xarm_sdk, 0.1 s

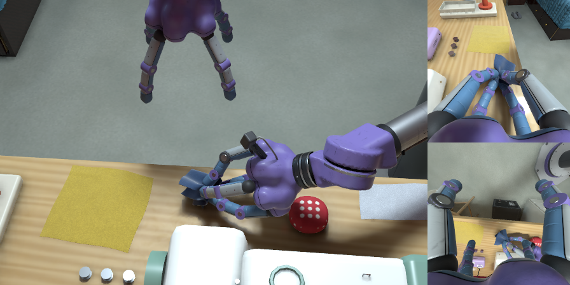R 709 -204 934, 0 0 -100, -19 98 0, 195, tips 0 -110 179, 109 0 179, 0 109 179, -109 0 179. L 794 -2 817, 59 -60 -54, -23 -77 60, 7, tips 0 13 179, 14 0 181, -1 -14 179, -13 -3 179. Camera 1055 424 1639, -32 -50 -80, -82 57 -3
right.set_servo_cartesian([708.7, -203.6, 933.7, -180.0, 0.0, -168.9])
right.set_gripper_position(850)
right.move_thumb(0.0, -109.6, 178.9)
right.move_index(109.4, 0.0, 179.0)
right.move_middle(0.0, 109.4, 179.0)
right.move_ring(-109.4, 0.0, 179.0)
left.set_servo_cartesian([794.0, -1.6, 816.9, 132.0, -36.5, 16.5])
left.set_gripper_position(32)
left.move_thumb(0.0, 13.3, 179.4)
left.move_index(14.3, 0.2, 181.0)
left.move_middle(-1.0, -13.6, 179.3)
left.move_ring(-12.6, -3.1, 179.2)

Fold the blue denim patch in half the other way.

right.set_servo_cartesian([708.5, -203.5, 933.7, -180.0, 0.0, -168.9])
left.set_servo_cartesian([784.9, 13.2, 803.6, 135.3, -35.4, 14.4])
left.set_gripper_position(0)
left.move_thumb(0.0, 5.2, 175.2)
left.move_index(-0.4, 0.1, 173.0)
left.move_middle(0.2, -3.2, 173.2)
left.move_ring(-2.5, 0.4, 173.8)
